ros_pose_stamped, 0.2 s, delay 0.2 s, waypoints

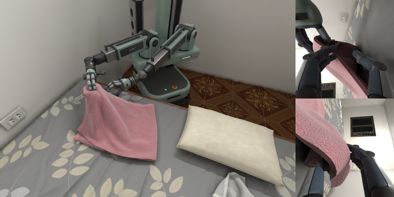R 405 -651 217, 99 -9 -8, 8 -1 100, 8, tips 0 -17 146, 12 8 148, -12 8 148. L 359 -567 121, 20 -97 -10, -2 10 -100, 38, tips 0 28 146, 12 -27 147, -12 -27 147. Camera 1068 -612 775, -63 28 -73, 39 92 1
right_pose: {position: {x: 0.4052, y: -0.6515, z: 0.2174}, orientation: {x: 0.543, y: 0.495, z: 0.457, w: 0.501}}
right_gripper: {position: 0.0076}
right_thumb: {thumb_x: 0.0000, thumb_y: -0.0170, thumb_z: 0.1464}
right_index: {index_x: 0.0115, index_y: 0.0076, index_z: 0.1482}
right_middle: {middle_x: -0.0115, middle_y: 0.0079, middle_z: 0.1483}
left_pose: {position: {x: 0.3587, y: -0.5668, z: 0.1214}, orientation: {x: -0.074, y: 0.737, z: -0.668, w: 0.070}}
left_gripper: {position: 0.0376}
left_thumb: {thumb_x: 0.0000, thumb_y: 0.0281, thumb_z: 0.1456}
left_index: {index_x: 0.0115, index_y: -0.0265, index_z: 0.1465}
left_middle: {middle_x: -0.0115, middle_y: -0.0267, middle_z: 0.1467}

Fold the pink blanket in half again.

right_pose: {position: {x: 0.4046, y: -0.6517, z: 0.2250}, orientation: {x: 0.542, y: 0.494, z: 0.459, w: 0.502}}
right_gripper: {position: 0.0000}
right_thumb: {thumb_x: 0.0000, thumb_y: -0.0029, thumb_z: 0.1411}
right_index: {index_x: 0.0115, index_y: -0.0034, index_z: 0.1434}
right_middle: {middle_x: -0.0115, middle_y: -0.0044, middle_z: 0.1429}
left_pose: {position: {x: 0.3586, y: -0.5667, z: 0.1216}, orientation: {x: -0.074, y: 0.737, z: -0.668, w: 0.070}}
left_gripper: {position: 0.0366}
left_thumb: {thumb_x: 0.0000, thumb_y: 0.0273, thumb_z: 0.1455}
left_index: {index_x: 0.0115, index_y: -0.0267, index_z: 0.1465}
left_middle: {middle_x: -0.0115, middle_y: -0.0262, middle_z: 0.1466}
